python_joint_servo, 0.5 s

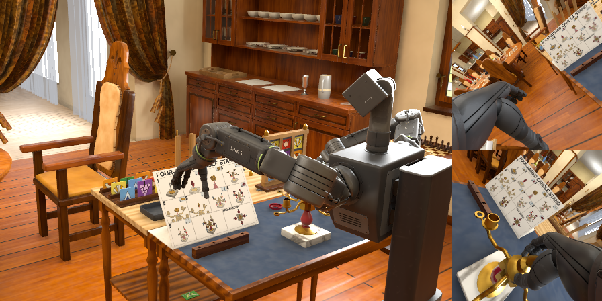R joints 126 69 -139 133 55 -50 64, 440 -242 199, -3 -2 -100, 98 21 -4, 31, tips 13 17 105, 20 61 105, 5 61 105, -8 33 52, -19 34 46. L joints 52 126 -38 120 114 -58 6, 341 454 405, 0 0 -100, -100 0 0, 81, tips 13 10 103, 18 -89 104, 3 -90 105, -11 -90 102, -24 -88 86. Torso joints 762. Base. Camera -657 1361 918, 67 -69 -28, -71 -70 3
right.servo_j([2.191, 1.211, -2.432, 2.322, 0.957, -0.879, 1.111])
right.gripper.move(0.031)
right.move_thumb(0.013, 0.017, 0.105)
right.move_index(0.020, 0.061, 0.105)
right.move_middle(0.005, 0.061, 0.105)
right.move_ring(-0.008, 0.033, 0.052)
right.move_little(-0.019, 0.034, 0.046)
left.servo_j([0.910, 2.199, -0.664, 2.100, 1.998, -1.019, 0.112])
left.gripper.move(0.081)
left.move_thumb(0.013, 0.010, 0.103)
left.move_index(0.018, -0.089, 0.104)
left.move_middle(0.003, -0.090, 0.105)
left.move_ring(-0.011, -0.090, 0.102)
left.move_little(-0.024, -0.088, 0.086)
torso.move(0.762)
base.move(0.000, 0.000, 0.000)

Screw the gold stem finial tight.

right.servo_j([1.814, 1.241, -2.006, 1.919, 2.094, -0.914, -0.956])
right.move_thumb(0.013, 0.017, 0.104)
right.move_ring(-0.008, 0.033, 0.054)
right.move_little(-0.018, 0.032, 0.050)
left.servo_j([0.909, 2.199, -0.668, 2.103, 1.993, -1.014, 0.114])
torso.move(0.763)
base.move(0.000, 0.000, -0.001)
